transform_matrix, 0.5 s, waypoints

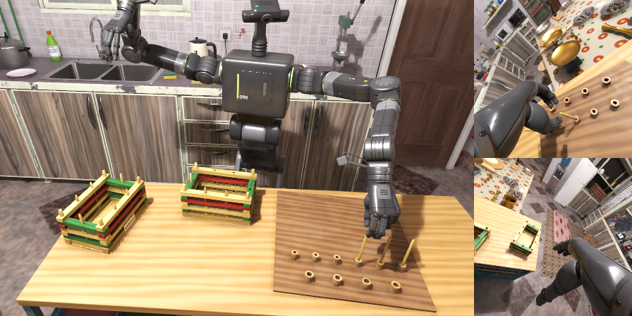R 310 -427 503, 0 0 -100, 99 -14 0, 96, tips 15 -12 123, 21 106 124, 4 106 125, -13 107 122, -28 104 102. L 608 460 167, 0 0 -100, -97 -24 0, 25, tips 15 -27 124, 23 -66 125, 6 -67 126, -10 -41 66, -21 -39 60. Base. Camera 1331 257 806, -82 -21 -54, -26 97 2
right matrix: 0.142 0.990 -0.001 0.310 0.990 -0.142 0.004 -0.427 0.004 -0.002 -1.000 0.503; gripper: 0.096; thumb: 0.015 -0.012 0.123; index: 0.021 0.106 0.124; middle: 0.004 0.106 0.125; ring: -0.013 0.107 0.122; little: -0.028 0.104 0.102
left matrix: 0.235 -0.972 -0.001 0.608 -0.972 -0.235 0.005 0.460 -0.005 0.000 -1.000 0.167; gripper: 0.025; thumb: 0.015 -0.027 0.124; index: 0.023 -0.066 0.125; middle: 0.006 -0.067 0.126; ring: -0.010 -0.041 0.066; little: -0.021 -0.039 0.060
base: 0.000 0.000 0.000

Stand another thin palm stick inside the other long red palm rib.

right matrix: 0.142 0.990 -0.002 0.310 0.990 -0.142 0.004 -0.426 0.004 -0.002 -1.000 0.503
left matrix: 0.236 -0.972 0.002 0.606 -0.972 -0.236 -0.002 0.461 0.003 -0.001 -1.000 0.131; gripper: 0.024; index: 0.024 -0.066 0.125; middle: 0.006 -0.067 0.125; little: -0.021 -0.039 0.059
